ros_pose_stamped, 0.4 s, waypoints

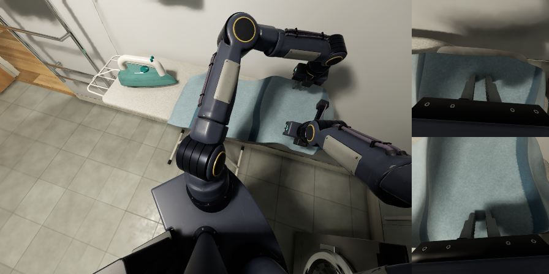R 432 171 971, 35 36 -87, 71 -70 -1, 20. L 604 337 970, 18 18 -97, 71 -70 0, 20. Camera 0 58 1534, 20 39 -90, 89 -46 0
right_pose: {position: {x: 0.4318, y: 0.1708, z: 0.9711}, orientation: {x: -0.891, y: -0.373, z: -0.238, w: 0.103}}
right_gripper: {position: 0.0202}
left_pose: {position: {x: 0.6038, y: 0.3370, z: 0.9700}, orientation: {x: -0.915, y: -0.382, z: -0.119, w: 0.050}}
left_gripper: {position: 0.0198}

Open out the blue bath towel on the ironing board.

right_pose: {position: {x: 0.4797, y: 0.1314, z: 0.9682}, orientation: {x: -0.892, y: -0.371, z: -0.238, w: 0.100}}
right_gripper: {position: 0.0203}
left_pose: {position: {x: 0.6496, y: 0.2994, z: 0.9670}, orientation: {x: -0.915, y: -0.382, z: -0.120, w: 0.049}}
left_gripper: {position: 0.0199}
